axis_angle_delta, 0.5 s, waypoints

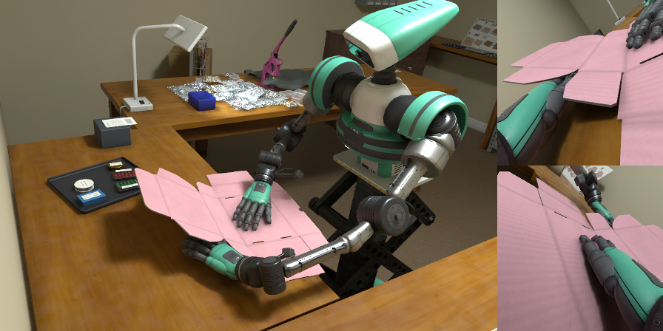R 448 -14 773, 22 20 -95, 68 67 30, 33, tips 55 104 75, 26 146 92, 4 157 95, -18 148 93, -40 123 84. L 660 126 788, 16 -47 -87, -29 82 -50, 29, tips 54 -104 75, 27 -142 99, 4 -154 102, -18 -145 97, -40 -123 85. Base. Camera 1047 871 1525, -47 -76 -46, -87 49 8

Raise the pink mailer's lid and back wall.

right position: -0.2 -0.2 -1.0; rotation: -0.61 0.79 0.02 3.3; gripper: 1.7; thumb: 0.0 0.0 0.0; index: 0.1 -0.5 0.6; middle: -0.2 -0.7 0.8; ring: 0.1 -0.7 0.8; little: 0.0 0.0 0.0
left position: -3.0 0.6 6.8; rotation: -0.06 -0.03 -1.00 10.5; gripper: 3.0; thumb: 0.3 0.0 -0.3; index: 0.0 -0.2 -0.2; middle: 0.0 0.0 0.0; ring: 0.0 0.0 0.0
base: 0.0 0.0 0.0
